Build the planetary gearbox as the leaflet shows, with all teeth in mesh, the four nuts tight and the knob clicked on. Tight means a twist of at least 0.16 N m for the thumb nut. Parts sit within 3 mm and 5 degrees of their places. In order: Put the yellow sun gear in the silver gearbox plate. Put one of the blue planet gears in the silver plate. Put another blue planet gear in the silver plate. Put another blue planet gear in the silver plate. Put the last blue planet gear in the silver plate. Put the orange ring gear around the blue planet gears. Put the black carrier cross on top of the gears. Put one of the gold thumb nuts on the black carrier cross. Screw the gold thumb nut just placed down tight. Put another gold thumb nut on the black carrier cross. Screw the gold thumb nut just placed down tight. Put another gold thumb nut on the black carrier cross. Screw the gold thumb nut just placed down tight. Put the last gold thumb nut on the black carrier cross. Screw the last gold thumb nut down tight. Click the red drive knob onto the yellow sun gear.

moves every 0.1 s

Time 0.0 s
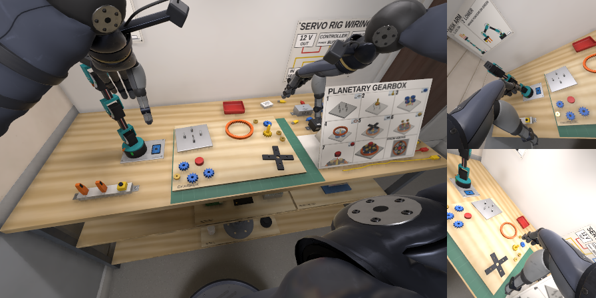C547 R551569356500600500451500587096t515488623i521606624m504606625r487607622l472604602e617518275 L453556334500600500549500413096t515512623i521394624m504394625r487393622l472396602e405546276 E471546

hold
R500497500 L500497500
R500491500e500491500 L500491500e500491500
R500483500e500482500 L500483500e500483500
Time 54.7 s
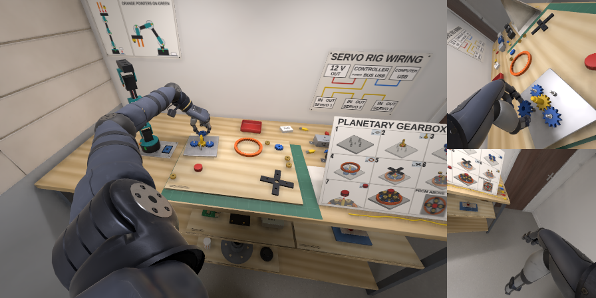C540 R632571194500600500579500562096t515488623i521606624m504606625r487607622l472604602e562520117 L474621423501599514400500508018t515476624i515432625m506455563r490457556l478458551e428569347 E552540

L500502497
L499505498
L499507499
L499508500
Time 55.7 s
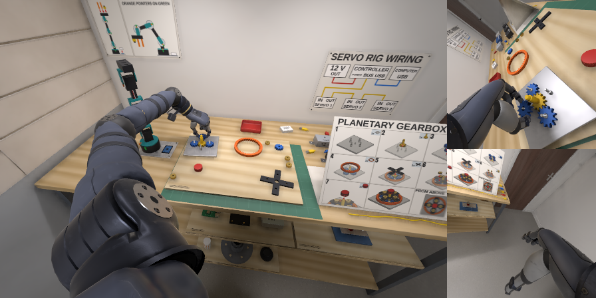C540 R632571194500600500579500562096t515488623i521606624m504606625r487607622l472604602e562520117 L474626422501599514400500509018t515476624i515432625m506455563r490457556l478458551e428569346 E552540

L501500501499501501500
L501501502498501501500
L501503501
L500504500
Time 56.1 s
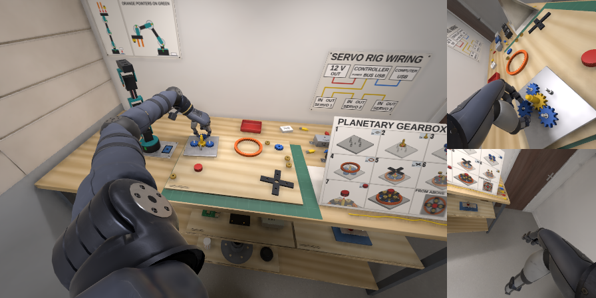C540 R632571194500600500579500562096t515488623i521606624m504606625r487607622l472604602e562520117 L474626423500599513400499510018t515476624i515432625m506455563r490457556l478458551e430571347 E552540

L500504499
L500504500
hold
hold
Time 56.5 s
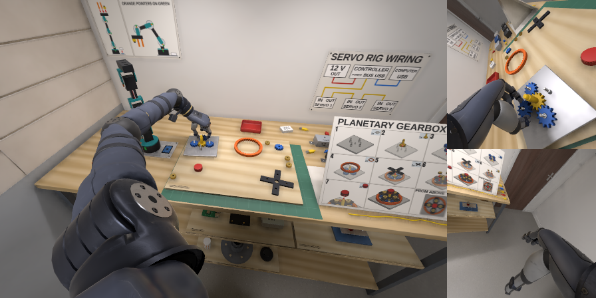C540 R632571194500600500579500562096t515488623i521606624m504606625r487607622l472604602e562520117 L474628423500599513400499510018t514476624i515431625m506455563r490457556l478458551e430572347 E552540

hold
hold
hold
L500502500
L500504500
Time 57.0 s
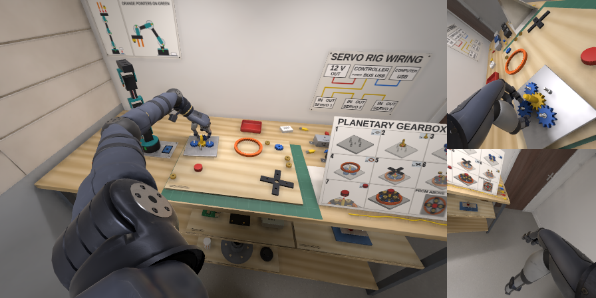C540 R632571194500600500579500562096t515488623i521606624m504606625r487607622l472604602e562520117 L474628423500599513400499510018t514476624i515431625m506455563r490457556l478458551e430572347 E552540

L500505500
L500505499
hold
hold
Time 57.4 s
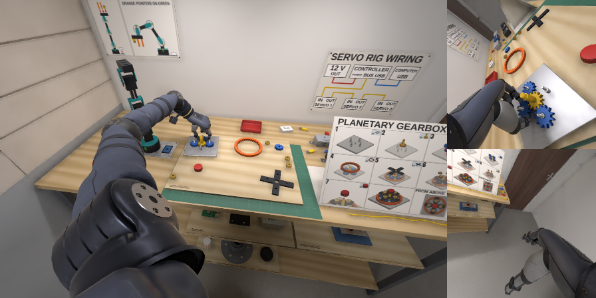C540 R632571194500600500579500562096t515488623i521606624m504606625r487607622l472604602e562520117 L474630422500599513400499510018t514476624i515431625m506455563r490457556l478458551e430573347 E552540

L500500500
hold
Lt501484496i503517495
Lt500495499i501506499
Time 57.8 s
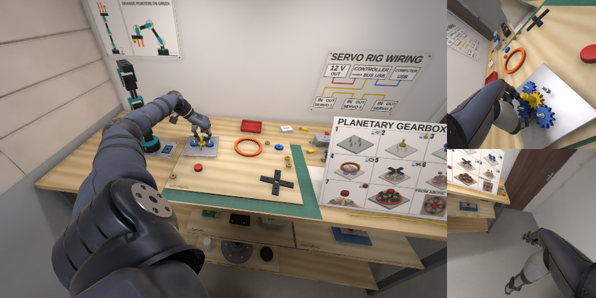C540 R632571194500600500579500562096t515488623i521606624m504606625r487607622l472604602e562520117 L474630422500599513400499510018t514476624i515431625m506455563r490457556l478458551e430573347 E552540

Lt500501500i500499500
Lt500502500i500498500
Lt500503500i500497500
Lt500503500i500496500
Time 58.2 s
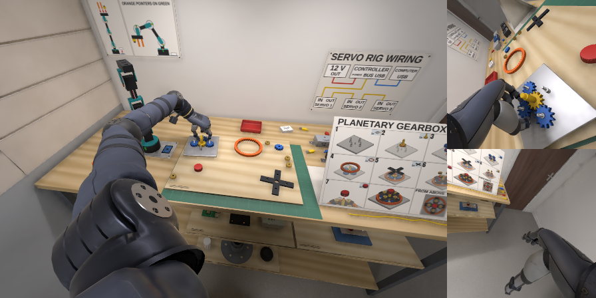C540 R632571194500600500579500562096t515488623i521606624m504606625r487607622l472604602e562520117 L474630422500599513400499510023t514480624i515428625m506455563r490457556l478458551e430573347 E552540

Lt501509500i500490500m500501505r500502503l500502504
Lt501507500m500501506r500503504l500501503
Li500494500m500500506r500501505l501502506
Li500499500m500500506r500500503l501500503
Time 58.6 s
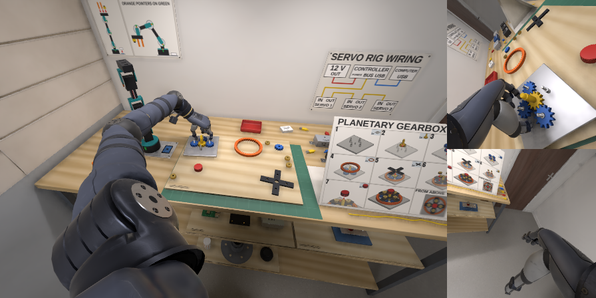C540 R632571194500600500579500562096t515488623i521606624m504606625r487607622l472604602e562520117 L474630422500599513400499510034t515487624i515419625m506456569r490459561l478460555e430573347 E552540

Lm500501505r500500502l500500503
Lm500501504r500500502l500500502
L500498500r500500502
L499488500r500500502
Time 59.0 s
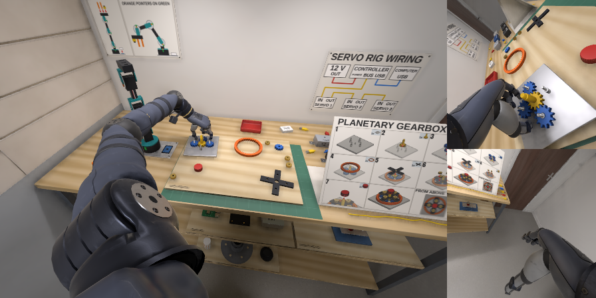C540 R632571194500600500579500562096t515488623i521606624m504606625r487607622l472604602e562520117 L474629422500599512400499510034t515487624i515419625m506457574r490459563l478460558e430573347 E552540

L500475499r500500502l500500501
L507462499500499500500r500500502
L518457498500497500500
L536468495501495500500l501501501
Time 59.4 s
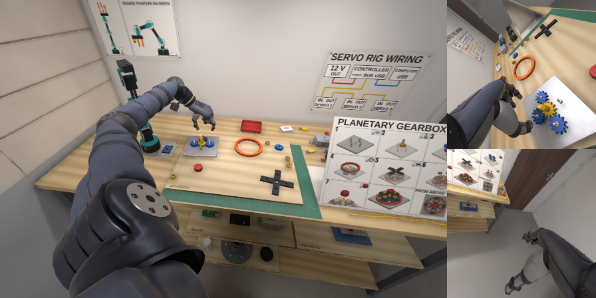C540 R632571194500600500579500562096t515488623i521606624m504606625r487607622l472604602e562520117 L479614422500599513400499507034t515487624i515419625m506457574r490459565l478460559e429568347 E552540

L552485491501493500500
L561497490501491500500
L564500490502490500500
L565500489502490500500
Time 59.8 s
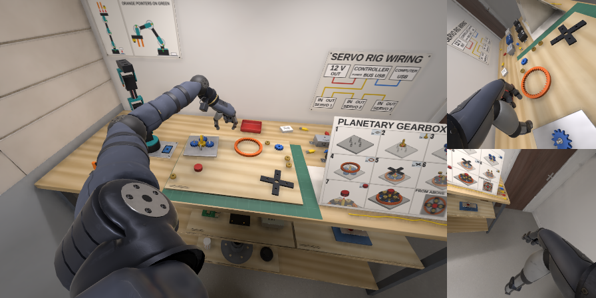C540 R632571194500600500579500562096t515488623i521606624m504606625r487607622l472604602e562520117 L505612418497599515400498494034t515487624i515419625m506457574r490459566l479461560e434571349 E552540

L565499489502490500500
L565500489502489499500
L565500490503489499500
L564501491502490500500
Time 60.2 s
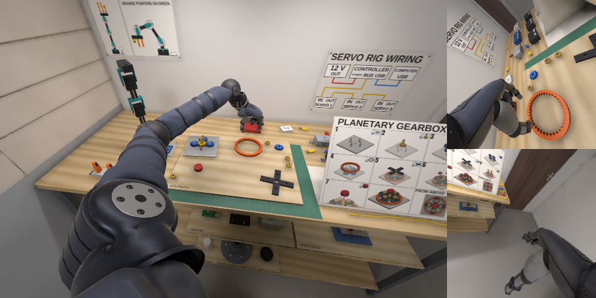C540 R632571194500600500579500562096t515488623i521606624m504606625r487607622l472604602e562520117 L532612413495598517402499478034t515487624i515419625m506457574r490459566l479461560e448578353 E552540

L563501491502490500500
L562501492502491500500
L560504492502492500500
L549515493502493500500
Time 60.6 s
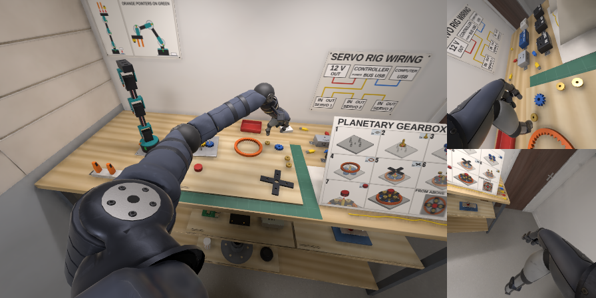C540 R632571194500600500579500562096t515488623i521606624m504606625r487607622l472604602e562520117 L558613410493598518406499466034t515487624i515419625m506457574r490459566l479461560e470581354 E552540

L535526495502495500500
L517530498501497500500
L506526500
L500516500
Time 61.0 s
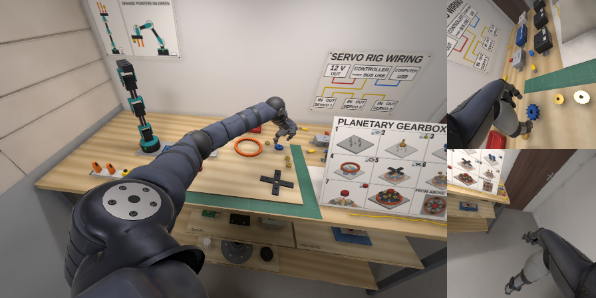C540 R632571194500600500579500562096t515488623i521606624m504606625r487607622l472604602e562520117 L565624409492598519407499462034t515487624i515419625m506457574r490459566l479461560e479585352 E552540

hold
L499501500
hold
hold
hold
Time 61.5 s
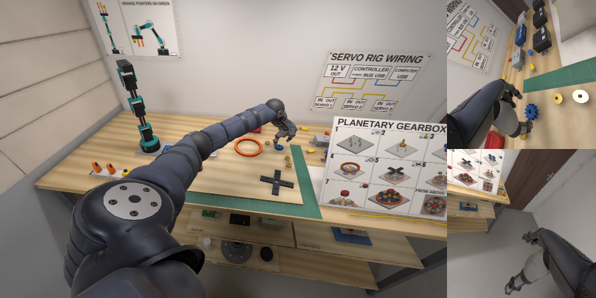C540 R632571194500600500579500562096t515488623i521606624m504606625r487607622l472604602e562520117 L565625409492598519407500462034t515487624i515419625m506457574r490459566l479461560e478586352 E552540

L499508501
L497517502500501499500
L497519503
L497515504500501500500
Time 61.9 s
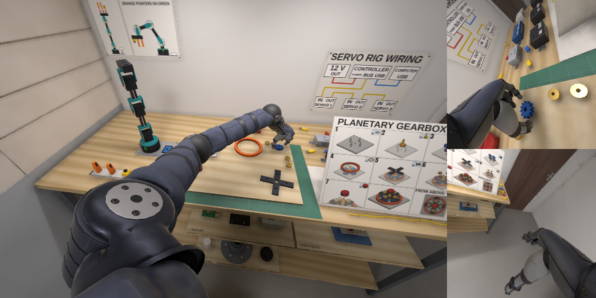C540 R632571194500600500579500562096t515488623i521606624m504606625r487607622l472604602e562520117 L564631410493598519407500463034t515487624i515419625m506457574r490459566l479461560e478588351 E552540

L499508502e500499500
hold
hold
hold
Lt500495500i500504500
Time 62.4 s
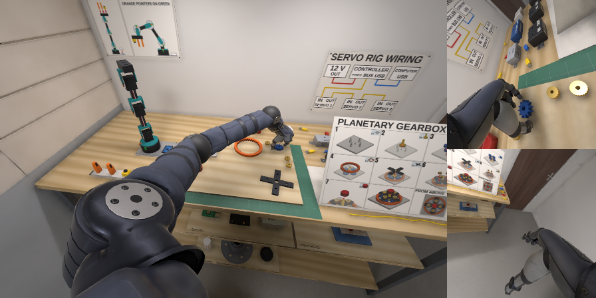C540 R632572194500600500579500562096t515488623i521606624m504606625r487607622l472604602e562520117 L564632410493598519407500464034t515487624i515420625m506457574r490459566l479461560e478588351 E552540

Li500505500
Li500505500
Lt500496500i500505500
Li500505500
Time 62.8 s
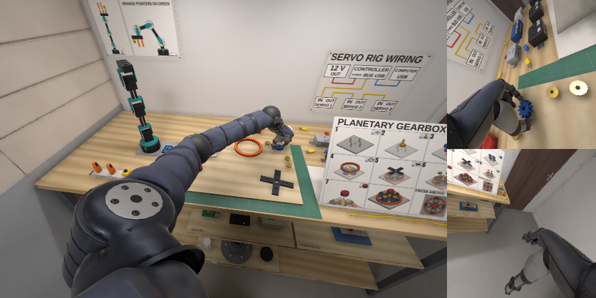C540 R632572194500600500579500562096t515488623i521606624m504606625r487607622l472604602e562520117 L564632410492598519407500464026t515482624i515425625m506457574r490459566l479461560e478588351 E552540

Lt500497500i500505500
Lt500497500i500505500
Lt500497500i500505500
Lt500501500i500501500
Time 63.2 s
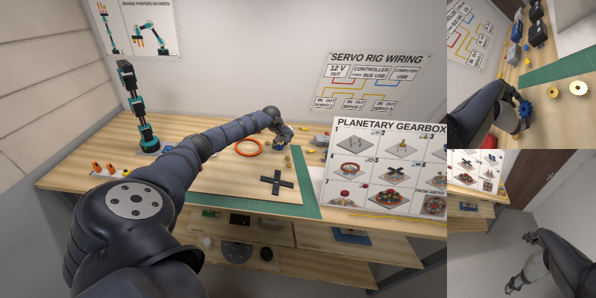C540 R632572194500600500579500562096t515488623i521606624m504606625r487607622l472604602e562520117 L564632410492598519407500464021t515480624i515430626m506457574r490459566l479461560e478588351 E552540

Lt501493499i502508498m500500499r500500499l500500499
Lt501484497i502516496m500500497r500500497l500500497
Lt502477494i503521493l501500497
Lm500500497r500500497
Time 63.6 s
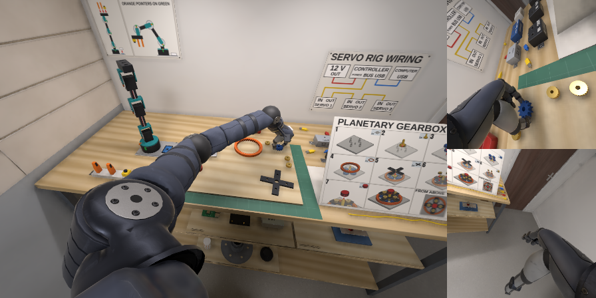C540 R632572194500600500579500562096t515488623i521606624m504606625r487607622l472604602e562520117 L564632410492598519407500464018t515478624i515432625m507457571r490459563l479461557e478588351 E552540

L500498500t502477494i503521493m500500497r500500497l501499497
L500488500i503521494m500500497
L500474500m500500497r500500497l500500498
L497460500500501500500m500500497r500499497l500500498
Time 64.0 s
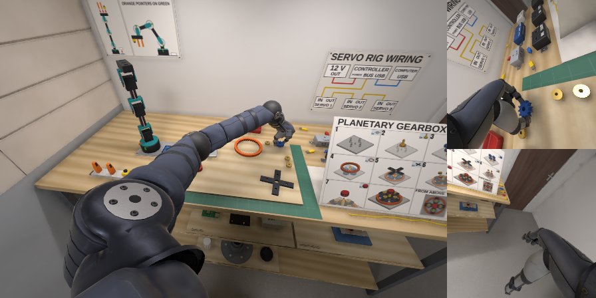C540 R632572194500600500579500562096t515488623i521606624m504606625r487607622l472604602e562520117 L564625410492598519407500464018t515477624i515432625m507457567r490459560l479460554e478586352 E552540

L490453499500503500500
L470462499500505500500m500500497r500499497l500499498
L449478498500507500500
L436492497499508500500
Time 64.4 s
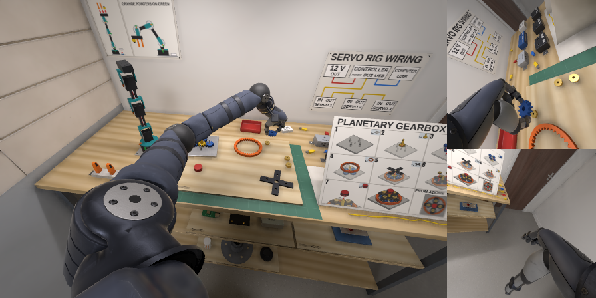C540 R632572194500600500579500562096t515488623i521606624m504606625r487607622l472604602e562520117 L552612410494598521405500470018t515477624i515432625m507456564r490458557l479460552e465581354 E552540

L433498496499509500500m500499498r499499499l500499499
L433501496499510500500e436482491
L434501497499510500500
L434501497499510500500
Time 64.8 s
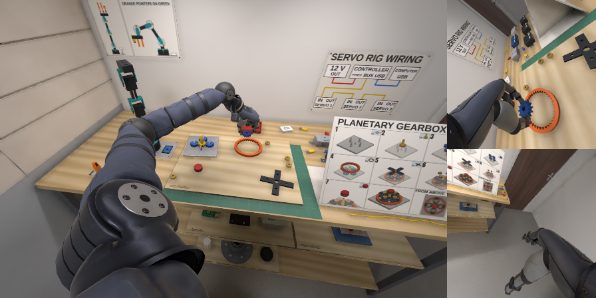C540 R632572194500600500579500562096t515488623i521606624m504606625r487607622l472604602e562521117 L521612408497598521401501485018t515477624i515432625m507456563r490458556l478459551e439574351 E552540

L435500496499510500500
L434499494499510500500
L434499493500509500500
L436499495500508500500e472446477
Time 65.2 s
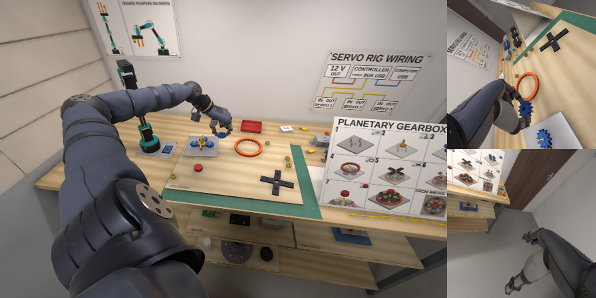C540 R632572194500600500579500562096t515488623i521606624m504606625r487607622l472604602e562521117 L494611406500598521400500499018t515477624i515432625m507455563r489458556l478459551e419554342 E552540

L438501498500507500500
L448510499499506500500
L461520499499504501500
L478524499
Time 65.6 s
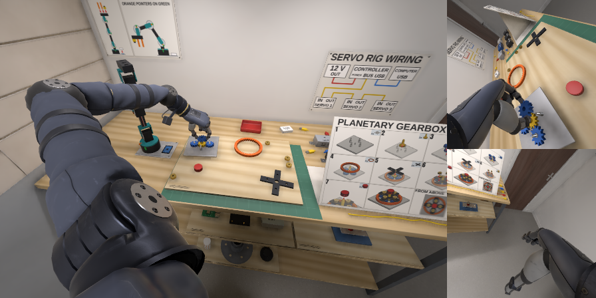C540 R632572194500600500579500562096t515488623i521606624m504606625r487607622l472604602e563521117 L474617405502598521400500507018t515477624i515433625m507456563r489458556l478459551e413543335 E552540

L491522500500501500500t502485497i502514496m500499500r500499499
L498514499t502491499i501508498
L500505500500500501500
L500500500t501490498
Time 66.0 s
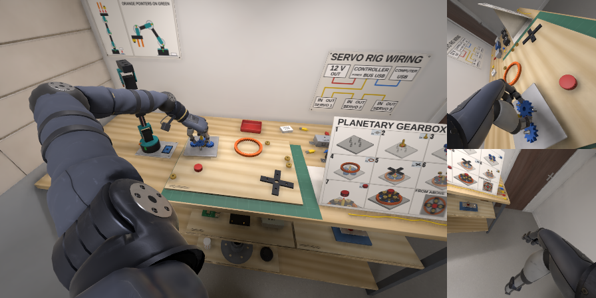C540 R632572194500600500579500562096t515488623i521606624m504606625r487607622l472604602e562521117 L473621405502598521400500507020t516478624i515432625m507455562r490457556l478459551e413545336 E552540

hold
L500501500
L500505500501501500500
L501509500501503501500
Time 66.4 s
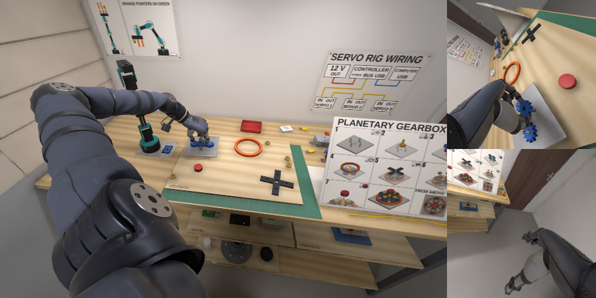C540 R632572194500600500579500562096t515488623i521606624m504606625r487607622l472604602e562521117 L473623405501598521400500508020t516478624i515432625m507455562r490457556l478459551e413545336 E552540

L501511500
L500511500
hold
L500502500
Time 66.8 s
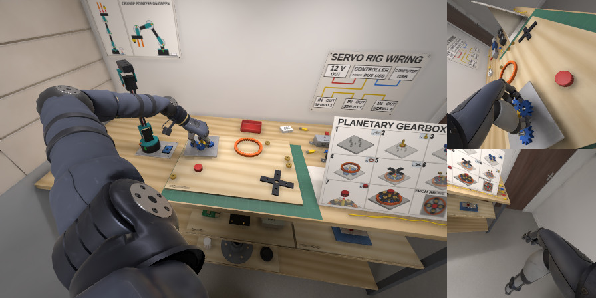C540 R632572194500600500579500562096t515488623i521606624m504606625r487607622l472604602e562521117 L474626405501598521400499510020t516478624i515432625m507455562r490457556l478459551e414547337 E552540

hold
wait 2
L501501501501501501500
L501502501
L501503500
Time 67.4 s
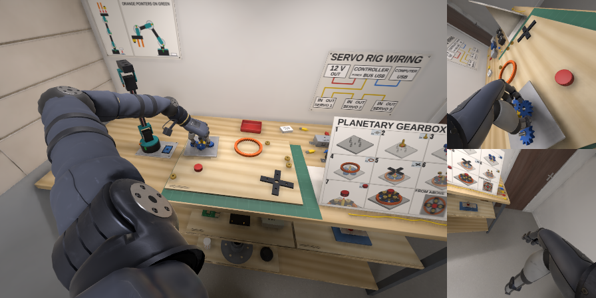C540 R632572194500600500579500562096t515488623i521606624m504606625r487607622l472604602e562521117 L474627405500597522401498511020t516478624i515432625m507455562r490457556l478459551e414548338 E552540

L500505500
L500506500t500489498i501511498
Lt501487497i501513497
Lt502485497i502515496
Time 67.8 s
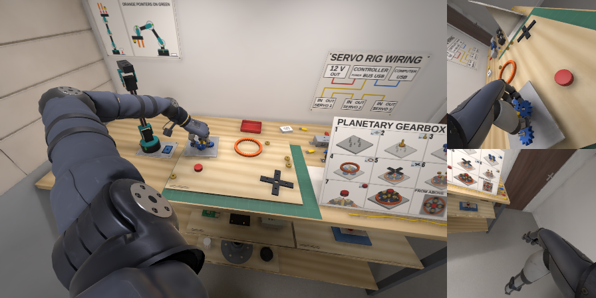C540 R632572194500600500579500562096t515488623i521606624m504606625r487607622l472604602e562521117 L474627405500597523401498511019t515478624i515432625m507455562r490457556l478459551e414548338 E552540

Lt502482496i503517495
Lt502480495i503519494
Lt502478494i503521493
L499502500
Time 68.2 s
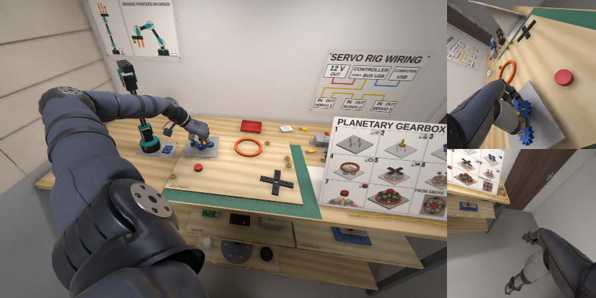C540 R632572194500600500579500562096t515488623i521606624m504606625r487607622l472604602e562521117 L474627405500597523401498511019t515477624i515433625m507455562r490457556l478459551e414548338 E552540

L499500500
L498500500
L498501499
hold
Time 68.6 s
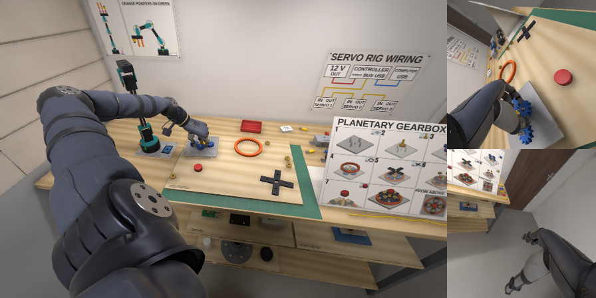C540 R632572194500600500579500562096t515488623i521606624m504606625r487607622l472604602e562521117 L473627405500597522401498511019t515477624i515433625m507455562r490457556l478459551e414547337 E552540

L500501499500501500500
hold
L500500501
hold
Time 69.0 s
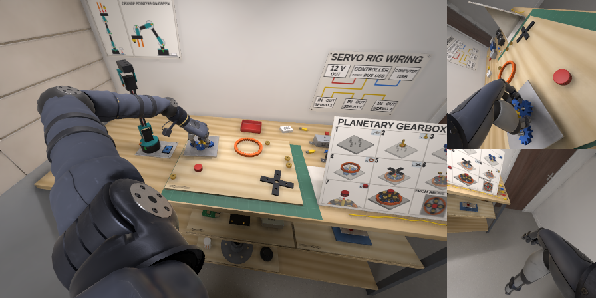C540 R632572194500600500579500562096t515488623i521606624m504606625r487607622l472604602e562520117 L473627405501597522401498512019t515477624i515433625m507455562r490457556l478459551e414548337 E552540

L499500501500499500500
L500500500500496500500
L500501500500494500500
L500501500500502500500
